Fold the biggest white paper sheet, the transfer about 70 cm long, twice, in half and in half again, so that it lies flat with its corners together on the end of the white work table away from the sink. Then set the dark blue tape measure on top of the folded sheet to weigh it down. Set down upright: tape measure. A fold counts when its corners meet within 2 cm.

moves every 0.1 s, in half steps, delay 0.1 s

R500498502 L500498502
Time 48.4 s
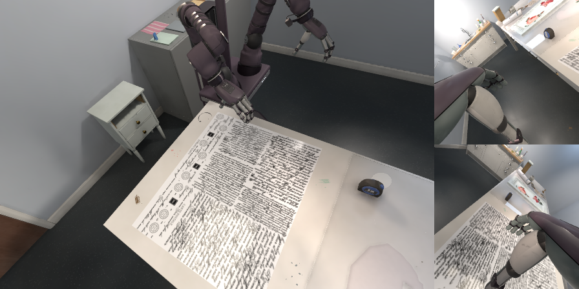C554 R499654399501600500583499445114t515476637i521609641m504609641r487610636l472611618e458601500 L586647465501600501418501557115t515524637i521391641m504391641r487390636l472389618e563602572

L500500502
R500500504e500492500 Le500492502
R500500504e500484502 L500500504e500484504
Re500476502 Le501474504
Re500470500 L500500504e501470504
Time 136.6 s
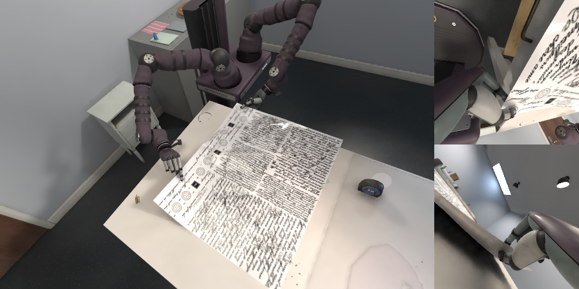C554 R435700352526552418550420466000t515535639i515544642m507537566r491536557l477535552e402636476 L509712458407497464503400500000t515468641i515454642m507464567r491465558l478466553e598621532

L501490504515500522500
R500498502 L501490504515500524500m500499499
R500498500 L502490502517500526500
L502490502519500528500
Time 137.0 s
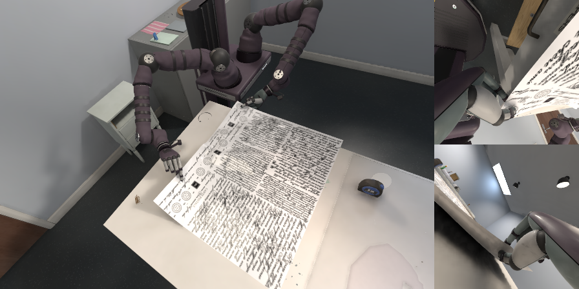C554 R434700352526552419550420466000t515535639i515544642m507537566r491536557l477535552e402636476 L510710459408488463516402490000t515468641i515454642m507462566r491464558l477465552e601625532

R498498500 L504488502519500528500
L503490504517500528500
R498498500 L504490502517500526500
L504492502517500526500
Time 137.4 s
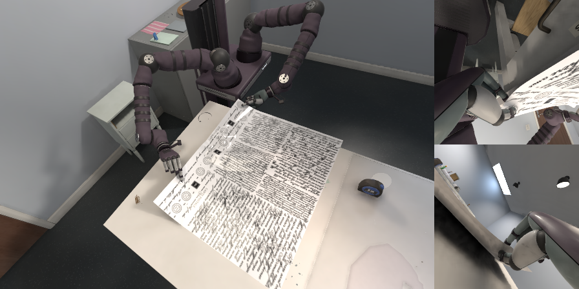C554 R434700351527552419550420466000t515535639i515544642m507537566r491536557l477535552e402637475 L510708459411476461535409478000t515468641i515454642m507462566r491464558l477465552e605634533

R498498500 L502492502515502524500
R498498500 L501492504513500522500
L502492502512500518500i503518491
R498498500 L504494502510500515500
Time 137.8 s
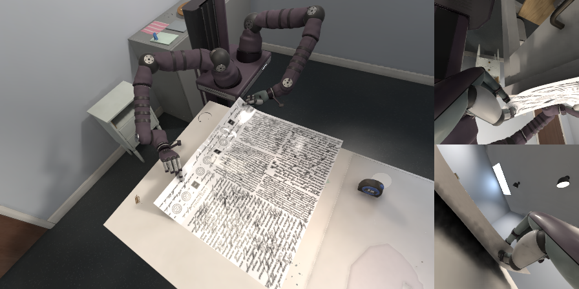C554 R434700351527552419550420466000t515535639i515545642m507537566r491536557l477535552e402637475 L511706459415468458546417470000t516468641i518454643m507462566r491464558l477465552e607639533

L502496502t500482494
Li494516491
Li493515492
Li497516492
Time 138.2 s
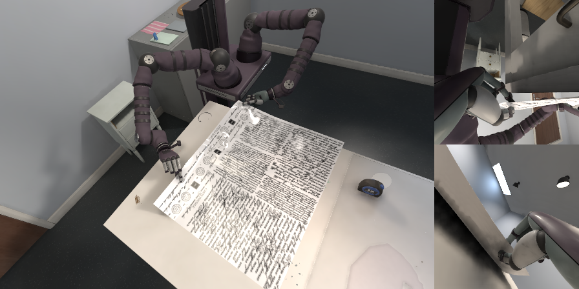C554 R434701351527552419550420466000t515535639i515545642m507537566r491536557l477535552e402637475 L511705458416465457550419468000t508465639i515455642m507462565r491464558l477465552e607641532

hold
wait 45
L500498502
R502498502 L500500500
hold
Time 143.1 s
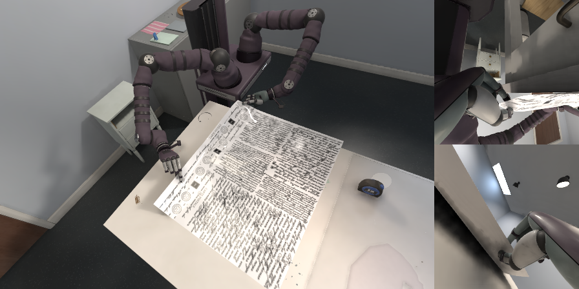C554 R434701351527552419550420466000t515535639i515545642m507537566r491536557l477535552e402637475 L511705458416465457550419468000t509466640i517455642m507462565r491464558l477465552e607641532

L500500500
hold
L500498502
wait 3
R500496504
hold
R498496504
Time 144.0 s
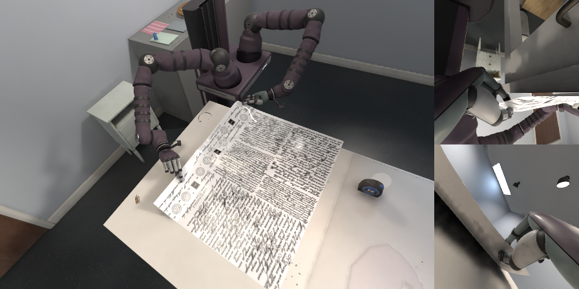C554 R434701351527552419550420466000t515535639i515545642m507537566r491536557l477535552e402637475 L511705458416465457550419468000t509466640i517455642m507462565r491464558l477465552e607641532

hold
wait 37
R502498502
R504494500501500504500t502515496i503483492 L502496500501500504500t507486496i502515492
R506490499505500509500t502513496i503485492 L504494499505500509500t507487496i501514493
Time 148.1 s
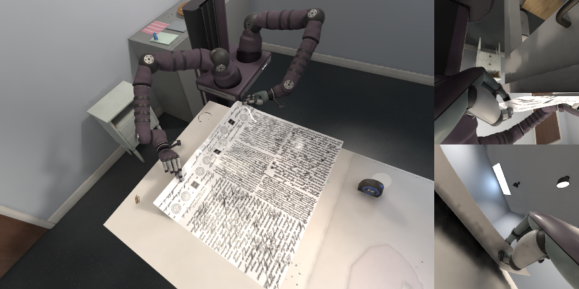C554 R434700351526552419550420466000t515535639i515545642m507537566r491536557l477535552e402637475 L511705458416465457550419468000t509466640i517455642m507462565r491464558l477465552e607641532

R511484495508500513500t501512497i502485493 L506490499508500513500t506488497
R513480496510500515500t500511497i500486493e524448487 L508486499510500515500i500513494
R515476494510500515500i500486494 L508482497510500515500t508489497
R515472494512500518500t500510497i500487494 L508478497510500517500i502512494
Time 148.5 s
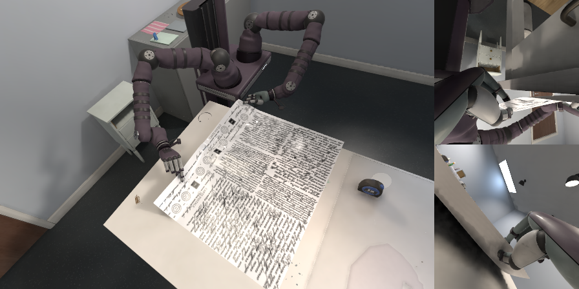C554 R435698350522557421556426462000t516535640i517545642m507537565r491536557l477535552e405631474 L512703457419461455556425464000t509466640i516455642m507462565r491464558l477465552e608643532

R515468494512500518500 L506476499512500518500t506489497
R515464494514500520500 L506474499514500520500
R515462494514500520500 L508472499514500520500e509520507
R515460494514500520500 L506470499513500522500i502512495
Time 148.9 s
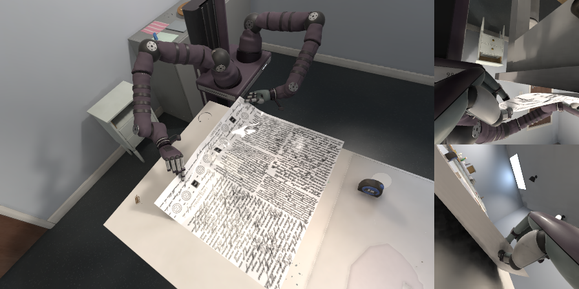C554 R437694349516565426564436457000t515535640i516546643m507537565r491536557l477535552e411620472 L513699456424456452563435458000t508466639i515455642m507462565r491464558l477465552e609645533

R513458496514500520500t501509498i501487494 L506468501512500520500t507490498
R511458495514500520500 L502464502512500520500
R509454495512500520500e571432483 L502460500512500520500
R511454495512500520500 L502458502512500520500
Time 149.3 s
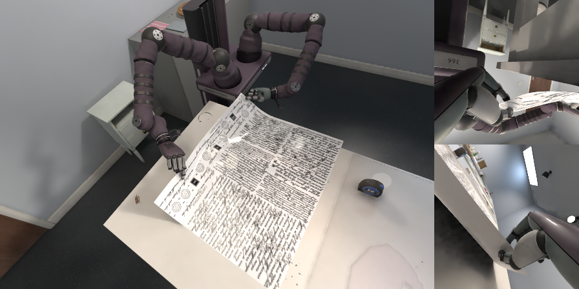C554 R439687348507573432571448452000t514536640i516546643m507537565r491536557l477535552e420607469 L514693456429451448571447454000t509466640i516455642m507462565r491464558l477465552e611648535

R510452497512502518500 L502456502510500517500
R510452497512502516500 L500456502510500515500
R506452499510500515500 L500456502508500515500
R506454497508500513500 L500460500508500513500
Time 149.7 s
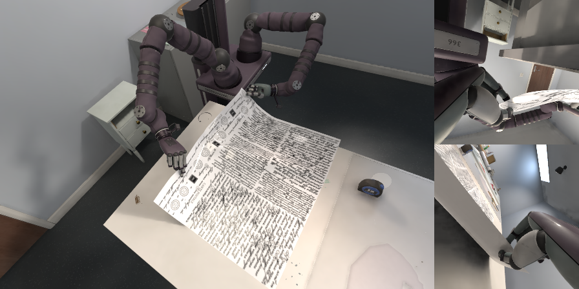C554 R441679347499578437575459448000t514536640i516546643m507537565r491536557l477535552e433596467 L515685455435448445576458450000t509466640i516455642m507462565r491464558l477465552e612648536

R502458498506500513500 L500464502507500511500
R502464498507500511500 L500468502505500511500
L500478504503500506500
R500488502
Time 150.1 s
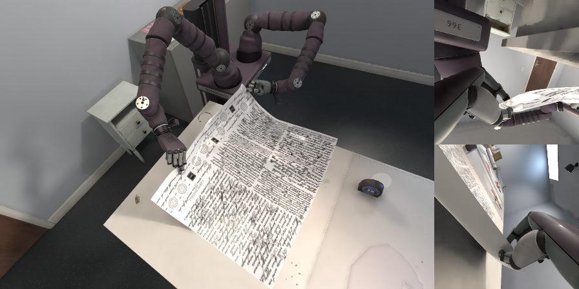C554 R441673346493580441578467447000t514536640i516546643m507537565r491536557l477535552e443590466 L515679455439446442578465449000t509466640i516455642m507462565r491464558l477465552e612647537

hold
hold
hold
hold
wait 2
